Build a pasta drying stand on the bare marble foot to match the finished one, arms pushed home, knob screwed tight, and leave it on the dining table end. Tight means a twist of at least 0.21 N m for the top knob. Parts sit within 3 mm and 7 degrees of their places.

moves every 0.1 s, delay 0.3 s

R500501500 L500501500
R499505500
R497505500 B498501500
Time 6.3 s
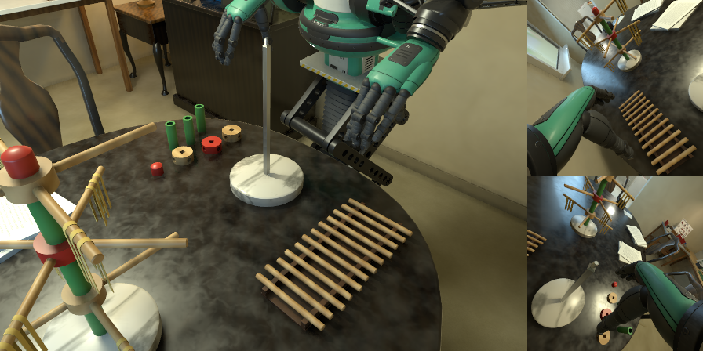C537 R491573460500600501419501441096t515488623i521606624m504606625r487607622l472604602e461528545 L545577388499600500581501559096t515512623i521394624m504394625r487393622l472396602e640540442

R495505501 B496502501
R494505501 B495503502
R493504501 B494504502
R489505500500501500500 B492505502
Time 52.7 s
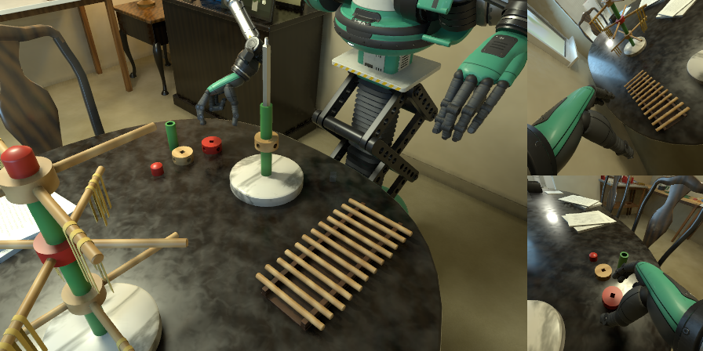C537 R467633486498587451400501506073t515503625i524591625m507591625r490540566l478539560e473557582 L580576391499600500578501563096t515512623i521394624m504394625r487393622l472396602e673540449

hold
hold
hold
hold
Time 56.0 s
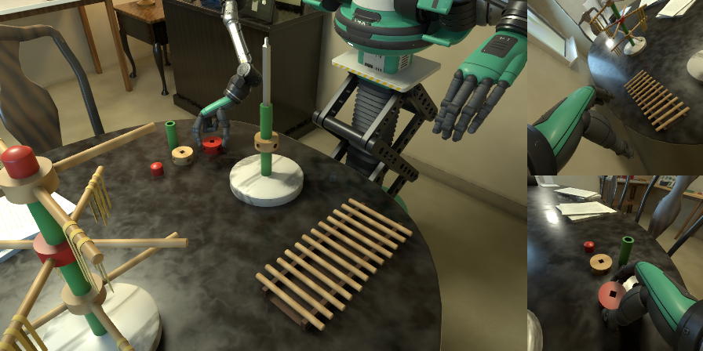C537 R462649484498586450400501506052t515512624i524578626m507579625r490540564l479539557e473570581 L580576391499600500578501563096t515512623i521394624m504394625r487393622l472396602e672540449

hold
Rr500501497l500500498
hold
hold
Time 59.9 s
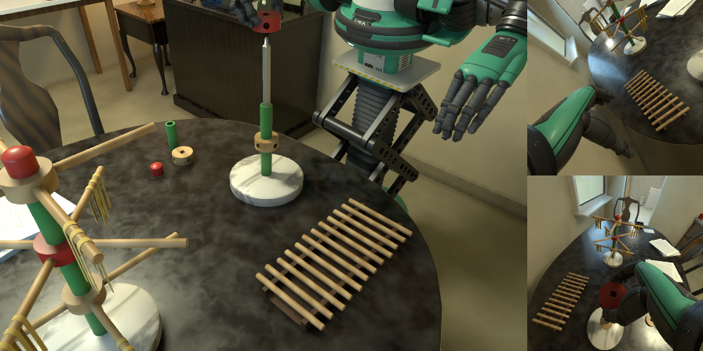C537 R501551445534587464426501432051t515512624i524577626m506579626r490543556l478542551e481528562 L581576391499600500578501563096t515512623i521394624m504394625r487393622l472396602e672540449

R500509499498500500500
R500513497
R499517498499500501500
R499518499499500501500
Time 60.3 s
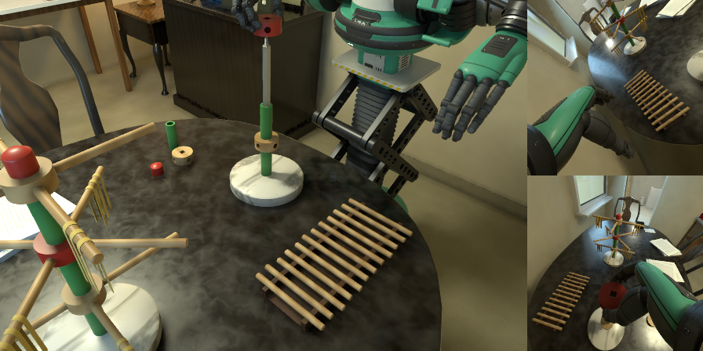C537 R502552445534586463426500432051t515512624i524577626m506579626r490543556l478542551e481529562 L580576391499600500578501563096t515512623i521394624m504394625r487393622l472396602e672540449

R500519501
R500519501
R500522500
R500529500e498506499
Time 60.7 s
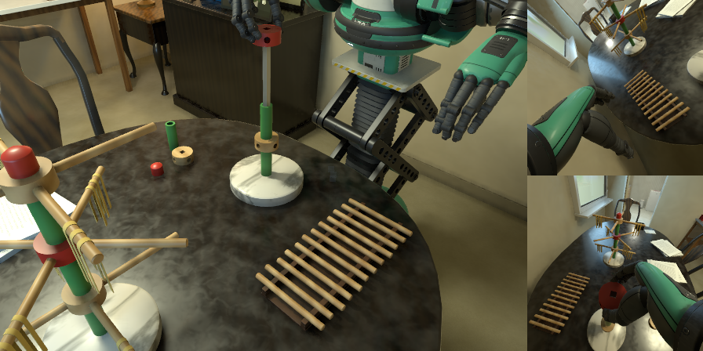C537 R502558444534586461427498432051t515512624i524577626m506579626r490543556l478542551e480531562 L580576391499600500578501563096t515512623i521394624m504394625r487393622l472396602e672540449

R500537499e497508500
R500543500e496511501
R500547500
R500548500
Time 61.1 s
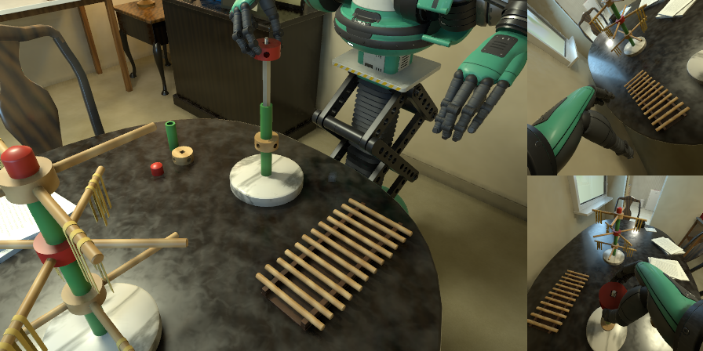C537 R502566444533586461426498432051t515511624i524577626m505578626r490543556l478542551e478533562 L580576391499600500578501563096t515512623i521394624m504394625r487393622l472396602e672540449

R500541500
R500535500
R500527500
R500520500
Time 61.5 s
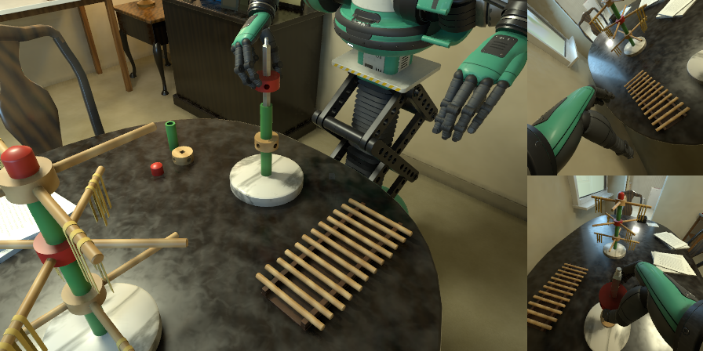C537 R502583444534586461427498432051t515511624i524577626m505578626r490543556l478542551e477540562 L580576391499600499578501563096t515512623i521394624m504394625r487393622l472396602e672541449

R500513500e500500500
hold
R500504500
hold
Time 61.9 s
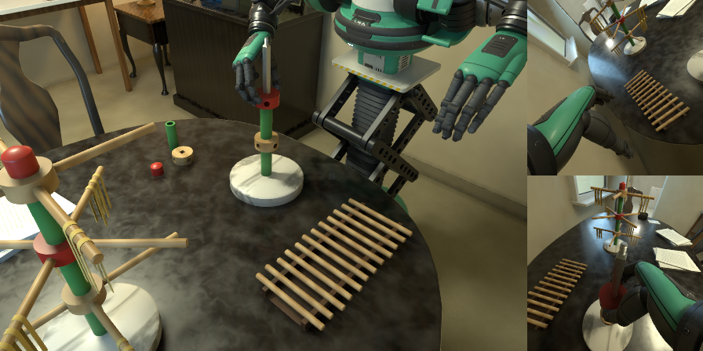C537 R502592444534586461426498432051t515511624i524577626m505578626r490543556l478542551e475545561 L580576391499600500578501563096t515512623i521394624m504394625r487393622l472396602e672541449

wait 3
R499504500
hold
hold
R499503500t500510499i500496499m501495499
Rt500501500i500500501m500499500
Rt500499500i500501500m500501500
Rt500499500i500502500m499502500
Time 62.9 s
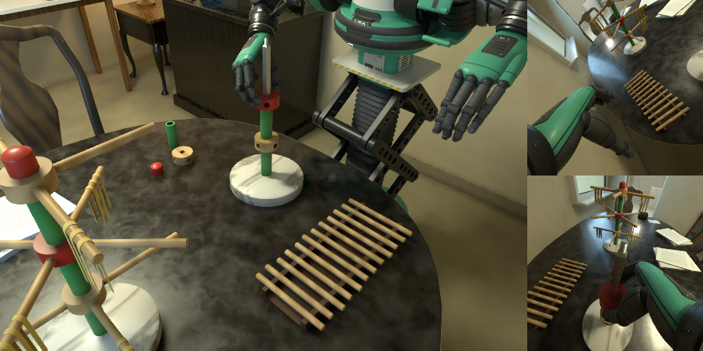C537 R502592444534586461427498432051t515511624i524577626m505578626r490543556l478542551e476544561 L581576391499600500578501563096t515512623i521394624m504394625r487393622l472396602e672540449

Rt500499500i500503500m500503500
Rt500498500i500503500m500503500
Rt500493500i500510500m500509500r500500503l500499503
Rt500492500i500511499m501510499r500499504
